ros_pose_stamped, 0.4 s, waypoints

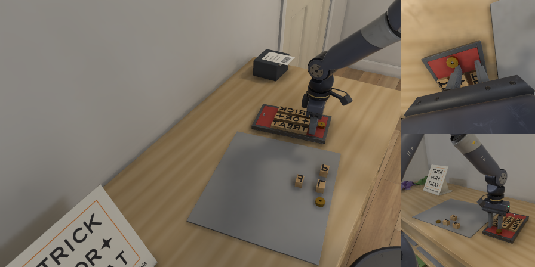R 536 0 834, 0 0 -100, -35 94 0, 33. Camera 138 851 1553, 58 -52 -63, -71 -70 -7
pose: {position: {x: 0.5361, y: 0.0003, z: 0.8336}, orientation: {x: 0.180, y: -0.984, z: 0.000, w: 0.002}}
gripper: {position: 0.0331}

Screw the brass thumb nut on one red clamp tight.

pose: {position: {x: 0.5321, y: -0.0264, z: 0.8331}, orientation: {x: 0.180, y: -0.984, z: 0.001, w: 0.000}}
